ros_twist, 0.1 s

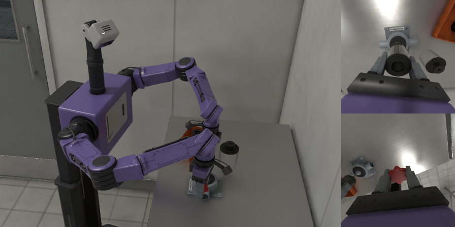R 566 -239 242, 0 0 -100, -7 -100 0, 42. L 526 28 188, 0 0 -100, 6 100 0, 57. Base. Camera 776 -1259 1238, -26 80 -55, 95 32 2

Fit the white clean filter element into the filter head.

right_twist: {linear: {x: 0.000, y: 0.000, z: 0.000}, angular: {x: 0.00, y: 0.00, z: 0.00}}
right_gripper: {position: 0.032}
left_twist: {linear: {x: 0.005, y: -0.004, z: -0.069}, angular: {x: 0.00, y: 0.00, z: 0.00}}
left_gripper: {position: 0.047}
cmd_vel: {linear: {x: 0.000, y: 0.000}, angular: {z: 0.00}}
